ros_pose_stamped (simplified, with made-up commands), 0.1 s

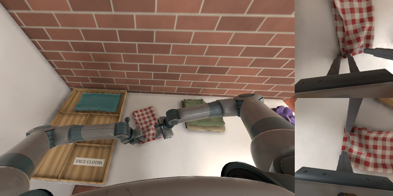R 386 -110 819, -4 27 -96, 99 16 0, 0. L 369 8 821, 5 -33 -94, 15 -93 34, 28. Base. Head -7 51. Camera 131 -10 1578, 63 -7 -78, -11 -99 0
right_pose: {position: {x: 0.3859, y: -0.1100, z: 0.8191}, orientation: {x: -0.641, y: -0.754, z: -0.091, w: 0.106}}
right_gripper: {position: 0.0000}
left_pose: {position: {x: 0.3692, y: 0.0079, z: 0.8205}, orientation: {x: 0.982, y: 0.080, z: 0.014, w: 0.171}}
left_gripper: {position: 0.0275}
base: {forward: 0.0000, left: 0.0000, turn_left: 0.000}
head: {pan: -0.114, tilt: 0.884}

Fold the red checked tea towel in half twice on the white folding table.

right_pose: {position: {x: 0.3859, y: -0.1098, z: 0.8192}, orientation: {x: -0.641, y: -0.754, z: -0.091, w: 0.106}}
left_pose: {position: {x: 0.3671, y: 0.0266, z: 0.8294}, orientation: {x: 0.989, y: 0.081, z: 0.011, w: 0.126}}
base: {forward: 0.0002, left: 0.0001, turn_left: 0.000}
